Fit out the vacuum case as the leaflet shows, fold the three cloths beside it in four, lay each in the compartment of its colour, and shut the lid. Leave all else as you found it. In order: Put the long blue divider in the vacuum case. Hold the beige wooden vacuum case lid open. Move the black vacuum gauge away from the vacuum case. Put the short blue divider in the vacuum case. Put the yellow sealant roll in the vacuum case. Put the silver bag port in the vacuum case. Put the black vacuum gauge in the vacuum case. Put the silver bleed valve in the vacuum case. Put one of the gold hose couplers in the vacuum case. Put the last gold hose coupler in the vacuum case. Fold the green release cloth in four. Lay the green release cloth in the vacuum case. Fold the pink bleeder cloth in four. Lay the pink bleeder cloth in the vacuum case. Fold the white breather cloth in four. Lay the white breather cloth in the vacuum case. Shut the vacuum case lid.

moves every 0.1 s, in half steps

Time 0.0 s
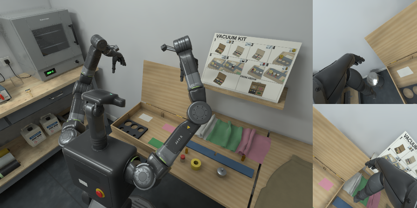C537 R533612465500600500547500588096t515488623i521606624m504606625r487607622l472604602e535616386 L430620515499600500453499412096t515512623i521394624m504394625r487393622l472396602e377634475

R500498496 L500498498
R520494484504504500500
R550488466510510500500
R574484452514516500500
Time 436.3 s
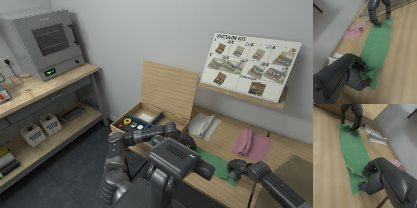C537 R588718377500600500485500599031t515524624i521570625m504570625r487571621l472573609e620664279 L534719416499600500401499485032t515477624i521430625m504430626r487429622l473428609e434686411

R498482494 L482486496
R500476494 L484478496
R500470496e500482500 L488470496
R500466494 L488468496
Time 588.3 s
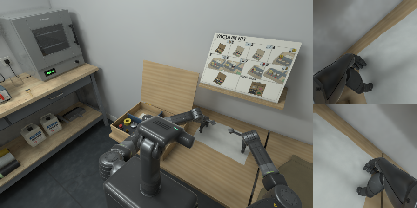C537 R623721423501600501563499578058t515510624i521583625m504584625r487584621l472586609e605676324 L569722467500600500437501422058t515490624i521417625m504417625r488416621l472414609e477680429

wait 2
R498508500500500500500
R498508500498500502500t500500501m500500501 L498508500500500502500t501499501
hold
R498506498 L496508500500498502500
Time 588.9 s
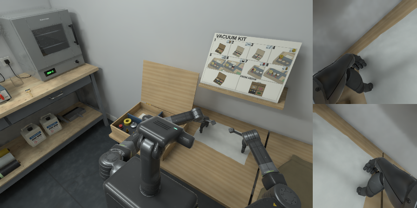C537 R623721423500600500563500577058t515510625i521583625m504583625r487584621l472586609e605676325 L570722467499600500437500422058t515490625i521417625m504417625r488416621l472414609e477680428

Rt501501500 L496508500m500499501
hold
L496508500500500500500
hold
R498508498 Lt501499500
Rm500501501
hold
Rt500502500i500497501m500498501r500497500l500496500 Lt501498500i500503500m500502500r500503500l500504500
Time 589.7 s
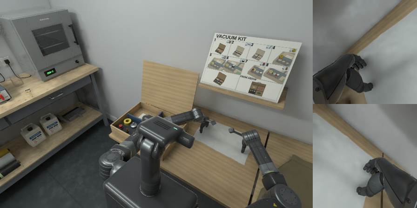C537 R623721423500600500563500577058t515510625i521583625m504583625r487584621l472586609e605676325 L570722467499600500437500422058t515490625i521417625m504417625r488416621l472414609e477680428

Rt500504500i500495500m500495500r500495500l500494500 Lt500496500i500505500m500505500r500505500l500506500
Rr500495500 L496506500
Rt500504500i500495500m500495500r500495500l500494500 L496506500498500500500i500505500m500505500r500505500l500505500
Rt500504500i500495500m500495500r500495500l500494500 Lt500496500i500505500m500505500r500505500l500506500
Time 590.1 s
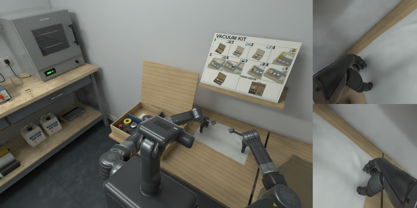C537 R623721423500600500563500577052t515511625i521578625m504579625r487578621l472579609e605676325 L570722467499600500437499422052t515488625i521422625m504422625r488422621l472421609e477680428

R498506498t500504500i500495500r500495500l500494500 Lt500496500i500505500m500505500r500505500l500506500
Rt500505500i500495500m500495500r500495500l500494500 Lt500495500i500505500m500505500r500505500l500506500
Ri500495500m500495500r500495500l500494500 Li500505500m500505500r500505500l500505500
Rt500505500i500495500r500495500l500495500 Lt500495500i500505500m500505500r500505500l500505500
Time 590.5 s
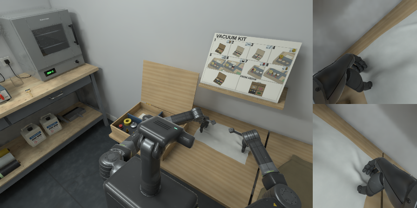C537 R623721423500600500563500577043t515515625i521573626m504573625r487572621l472571609e605676325 L570722467499600500437499422043t514485625i521426625m504428625r488428621l472429609e477680428

Rt500506500i500494500m500496500r500495500l500495500 L496508500t501495500i500505500m500505500r500505500l500505500
Rt500506500i500494500m500496500r500495500l500495500 Lt501494500i500505500m500505500r500505500l500505500
Rt500506500i500494500m500496500r500495500l500495500 Lt501493500i500505500m500505500r500505500l500505500
R498508498t500507500i500494500m500496501r500495500l500495500 Lt500493500i500506500m500505500r500505500l500505500
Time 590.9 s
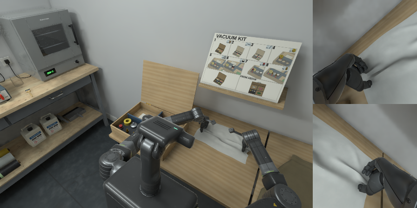C537 R623721423500600500563500577033t515519625i521567626m504568625r487565621l472565609e605676325 L570722467499600500437499422034t515481625i521432626m504434625r488434621l472435609e477680428

Rt500507500i500494500m500496501r500495500l500495500 L496506500t500493500i500506500m500505500r500505500l500505500
Rt500507500i500494500m500495500r500495500l500495500 Lt500492499i500506500m500505500r500505500l500505500
Rt501508500i500494500m500494500r500495500l500495500 Lt500492499i500506500m500505500r500505500l501505500
R498508498t501508500i500494500m500494500r500495500l500495500 Lt500492500i500506500m500505500r500505500l501505500
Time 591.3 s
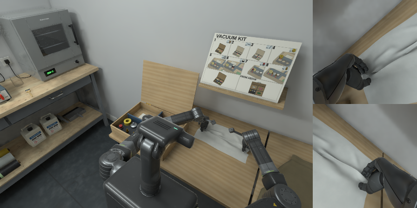C537 R623721423500600500563500577021t515524625i521560626m504562626r487559621l472559609e605676325 L570722467499600500437499422020t515474624i521438626m504439625r488440622l472441609e477680428

Rt501509500i500493500m500495500r500495500l501495500 L496508500t500494500i500506500m500505500r500505500l500505500
Rt500509499i500493499m500494499r500495500l501495500 Lt500494500i500506500m500505500r500505500l500505500
R498506498t500509499i500493499m500494499r500495500l500495500 Lt500493499i500507499m500505500r500505500l500505500
Rt500509499i500493499m500495500r500495500l500495500 L496508500t500492499i500507499m500505500r500505500l500505500
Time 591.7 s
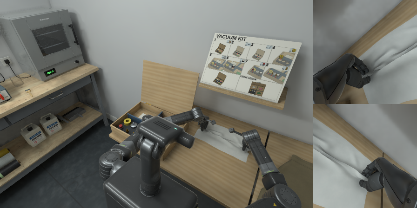C537 R623721423500600500563500577006t515532625i521553626m504555625r487553622l472553609e605676325 L570722467499600500437499422009t514469625i521445626m504445625r488446622l472447609e477680428

Rm500496500r500495500l500495500 Lt501492499i500507499m500505500r500505500l500505500
Rt500502499i500495498m500496500r500495500 Lm500504501r500505500
R498508498i500496499m500495500r500496500 Lt500498500i500505499m500505500r500505500
Ri500497499m500495500 Lt500496499i500502500m500501500r500503500
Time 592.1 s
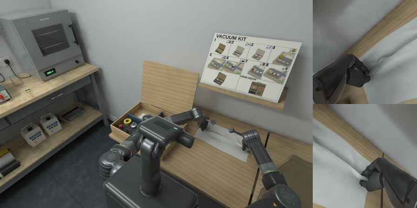C537 R623721423500600500563500577002t515532625i521549625m504550625r487548622l472549609e605676325 L570722467499600500437499422003t515468625i521449626m504450626r488452622l472451609e477680428

R498506498t500504499i499500500m500499500 L496506498t501486496i500506498m500502498
Rt501513497i499497499m500499499 Lt502477492i499510496m500504497
Rt502522494i499493497m500498498 Lt503472490i499513495m500506497
Rt503527490i499489495m500495497 Lt502474490
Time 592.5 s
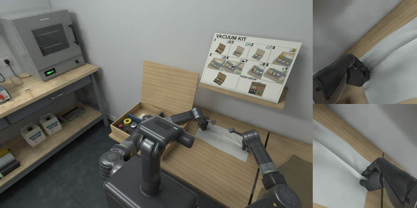C537 R623721423500600500563500578001t515534625i521549625m504550625r487547622l472549609e605676325 L570722467499600500437499422000t516464625i522449626m503449625r488453622l472451609e477680428

Rt503527490i499488495 Li498513494
Rm501494497 Lt501475490i497514494m501508497
hold
Ri499486494m501493497 L494506502
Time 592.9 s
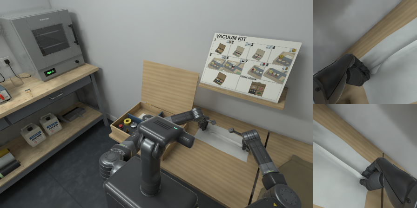C537 R623721424500600500563500578000t515535625i520549625m504550625r487547622l472549609e605676325 L570722467499600500437499422000t516463625i522449626m503450625r488453622l472451609e477680428

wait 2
Rt503526490
hold
R500502496 L494502500
R500496496 L492496500
R500492498 L490492502
R500488500500500498500 L492488502
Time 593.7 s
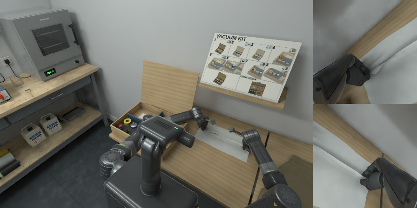C537 R623720424500600500563500578000t515536625i519550625m503549625r487547622l472549609e605676325 L569721467499600499437499422000t516463625i522449626m503450626r488453622l472451609e477680429

R498484500t503526490 L492482500
R498478498 L494478496
R498474498 L496476496502500500500
R498476498 L498476498
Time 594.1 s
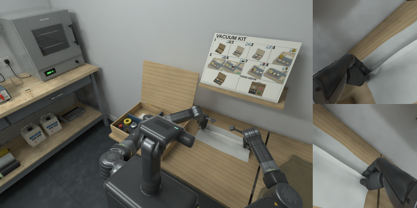C537 R623716424501600500563500578000t515536625i519551626m503549625r487547622l472549609e605674325 L568717467499600500437500422000t516463625i522449626m503450626r488453622l472451609e476678430

R498478498 L496478500
R498478500 L496478498
R498484500 L496484498
L498492500
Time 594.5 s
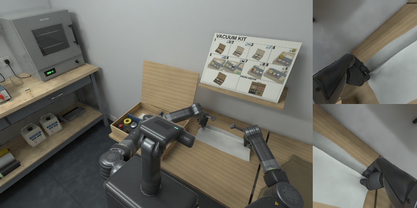C537 R623713424500600500563500578000t515536625i519551626m503549625r487547622l472549609e605673325 L568713467499600500437499422000t516463625i522449626m503450626r488453622l472451609e476677430

R498496498
hold
hold
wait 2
R500480498500498500500 L498480494500498500500
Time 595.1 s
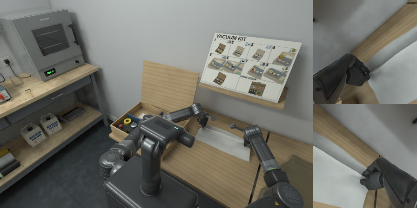C537 R623713424500600500563500578000t515536625i519551626m503549625r487547622l472549609e605673325 L568713467499600500437499422000t516463625i522449626m503450626r488453622l472451609e476676430

R500464496500496500500 L500462490500496500500
R502452494500496500500 L500452488500496500500
R500454494498496500500 L500454488500496500500
R502452496500496500500 L500454490500496500500
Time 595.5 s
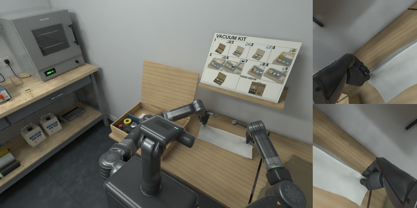C537 R624703423500600499561500579000t515536625i519551626m503549625r487547622l472549609e606669325 L569704465499600500440500420000t516463625i522449626m503450626r488453622l472451609e477673430

R500454498500496500500 L500456490500496500500
R502454494 L500454488
R502452492500498500500e502474500 L502452486500498500500
R502452490 L500452484
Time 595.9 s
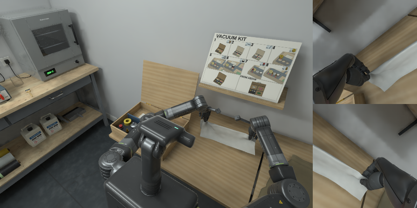C537 R625694422500600500559500581000t515536625i519551626m503549625r487547622l472549609e607665325 L569695462499600500441499419000t516463625i522449626m503450626r488453622l472451609e479668430

R502452488 L500452484e508470498
R502452490 L500452486
R502456492 L500456488
R500470494 L498472492
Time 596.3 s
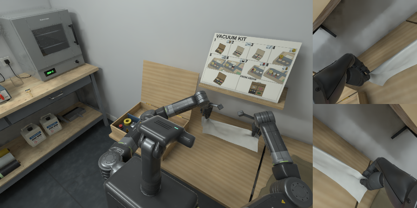C537 R626685420500600500559500581000t515536625i519551626m503549625r487547622l472549609e607660324 L570686460499600500441499419000t516463625i522449626m503450626r488453622l472451609e480663429

hold
hold
R498498500
hold
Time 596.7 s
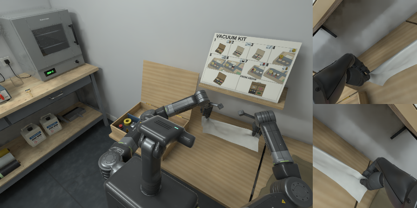C537 R626685420500600500559500581000t515536625i519551626m503549625r487547622l472549609e607660324 L570686460499600500441499419000t516463625i522449626m503450626r488453622l472451609e481662429

hold
L498496498
hold
hold
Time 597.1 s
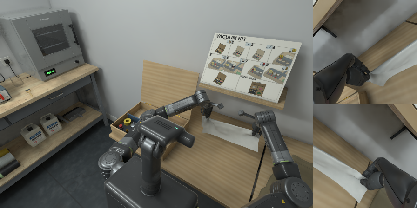C537 R626685420500600500559500581000t515536625i519551626m503549625r487547622l472549609e607660324 L570685460499600500441499419000t516463625i522449626m503450626r488453622l472451609e481662429

hold
hold
hold
hold
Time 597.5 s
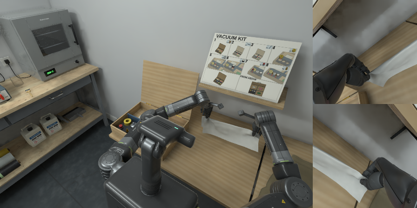C537 R626685420500600500559500581000t515536625i519551626m503549625r487547622l472549609e607660324 L570685460499600500441499419000t516463625i522449626m503450626r488453622l472451609e481662429

hold
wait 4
R498496500502500498500
R496498496508500494500 L494500496508500494500
R494502492514500490500 L492504492516500488500
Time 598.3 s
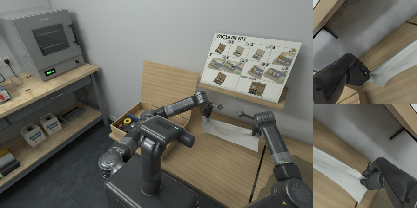C537 R626685420503600503559496581000t515536625i519551626m503549625r487547622l472549609e607661323 L570686459501600504442504419000t516463625i522449626m503450626r488453622l472451609e480663430

R492504488518500486500 L490506490520500486500
R492502490520500486500 L492504490520500486500
R492504490520500486500 L492504490518500486500
R492506490520500486500 L494506490518500486500
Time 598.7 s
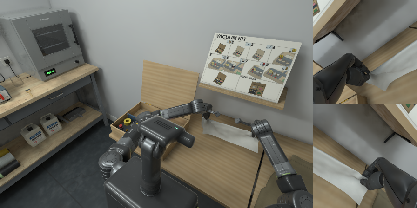C537 R625686418513598517558478579000t515536625i519551626m503549625r487547622l472549609e610665314 L569687458512598518443521421000t516463625i522449626m503450626r488453622l472451609e473668433

R490508488520500486500 L490508490520500486500
R488510488520500486500 L490512488520500486500
R488514488520500486500 L488514486520500486500
R488516486520500486500e504520466 L488516486520500486500e474522506
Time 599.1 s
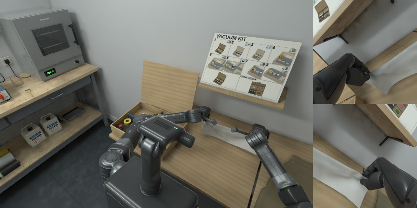C537 R624689416523592531555461574000t515536625i519551626m503549625r487547622l472549609e611670307 L568690456521592532446538425000t516463625i522449626m503450626r488453622l472451609e468674434

R490514486518500486500 L488516488518500486500
R488514486518500488500 L488514486518502488500
R484514482512500492500 L486514482
R482514474 L480514478504500496500
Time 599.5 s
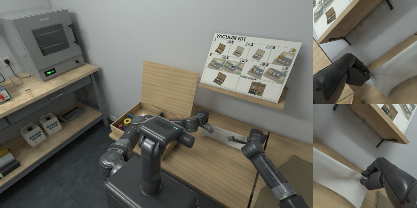C537 R621692413530586540551450569000t515536625i519551626m503549625r487547622l472549609e612674300 L566693453528587540448549430000t516463625i522449626m503450626r488453622l472451609e463678435

R480510472 L478514474
R480512472 L478514472500500500500
R480512474 L480512474
R480514474 L480514474
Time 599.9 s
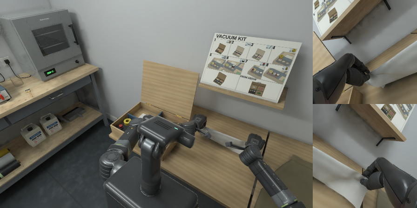C537 R618695407530586540551450569000t515536625i519551626m503549625r487547622l472549609e612676295 L562696448528587541449550430000t516463625i522449626m503450626r488453622l472451609e460681435

R480510478498498502500 L480512476
R482508478 L482510476498500502500e494502500
R482506478496500502500 L482508478496500502500e496498500
R482508476 L482506478496500502500
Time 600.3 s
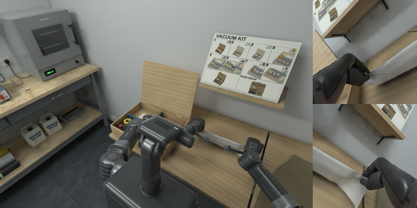C537 R614697403529588539552452571000t515536625i519551626m503549625r487547622l472549609e612676291 L558698443527588539448548429000t516463625i522449626m503450626r488453622l472451609e458682435

R482508476496500502500 L482508478
R484506478 L484506478498500502500
R488502486 L488502486
hold
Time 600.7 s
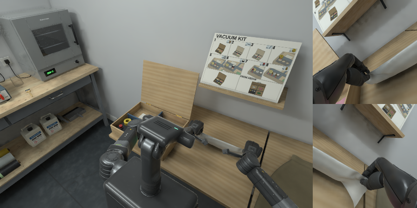C537 R611699399528588538552453571000t515536625i519551626m503549625r487547622l472549609e612677288 L555700439526588538448547429000t516463625i522449626m503450626r488453622l472451609e457683434

R498496500
hold
hold
hold
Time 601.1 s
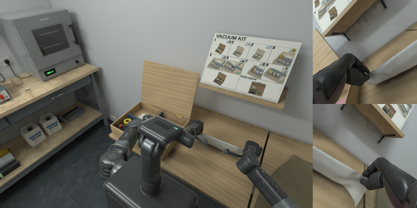C537 R611699399528588538552453571000t515536625i519551626m503549625r487547622l472549609e612677288 L555700439526589538448546429000t516463625i522449626m503450626r488453622l472451609e457683434

hold
R496498496502490500500 L496498496498500500500
R494500492504478498500 L496500492498500502500
R494500488506472498500 L494500490498500502500
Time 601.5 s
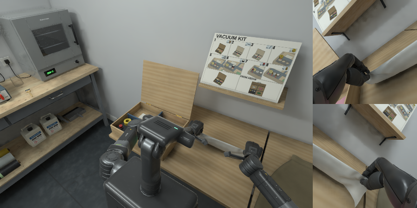C537 R611699398525587542544451575000t515536625i519551626m503549625r487547622l472549609e612676285 L555700438526589537447545428000t516463625i522449626m503450626r488453622l472451609e457683434

R492500488508472498500 L494500490498500502500
R494500490508472498500 L492500494
R494502492506470498500 L494500494496500502500
R494502492506470498500 L494500494
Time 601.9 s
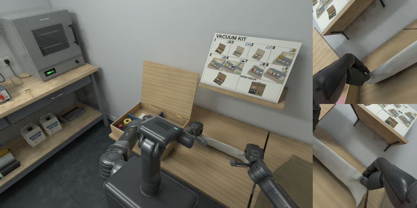C537 R610700397516585550527447580000t515537625i519551626m503549625r487547622l472549609e611674276 L554701437524590535447543427000t516463625i522449626m503450626r488453622l472451609e458684434

R492500490506472498500 L494500492498500502500
R492500490506472500500 L494502490498500502500
R494500490506472500500 L494500490496500502500
R494500492506472498500 L494500492
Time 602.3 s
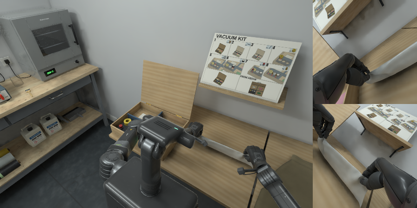C537 R608700395506583556510444582000t515537625i519551626m503549625r487547622l472549609e610671271 L553701435523591534446541426000t516463625i522449626m503450626r488453622l472451609e458684434

R494500492506474498500e502462492 L494500494498500502500
R496496496504484498500
L496498498
hold
